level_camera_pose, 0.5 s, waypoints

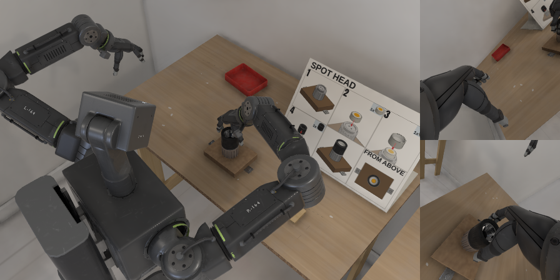R 18 1047 912, 1 100 0, -70 1 71, 76, tips 13 -4 105, 20 84 105, 5 85 105, -8 34 52, -18 33 46. L -300 910 1098, 0 100 0, -79 0 -62, 81, tips 13 10 103, 18 -89 104, 3 -90 105, -11 -90 102, -24 -88 86. Base. Camera 1156, -3 76 65, 100 5 0
R504762478501600500430501571076t500500500i500500500m500500500r500500500l500500500 L425727524500600500421500438081t500500500i500500500m500500500r500500500l500500500 B500500500

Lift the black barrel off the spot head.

R504762478500600500498500600075t500499500i500498500m500499501r500500504l501500504
